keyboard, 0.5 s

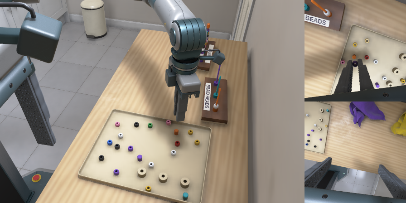R -161 286 171, 0 100 0, -18 0 -98, 128. L 80 559 555, -1 100 0, 21 0 -98, 15. Base. Camera 655, 0 68 74, 100 0 0

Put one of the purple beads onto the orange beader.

L> d88 r48 w56 x15
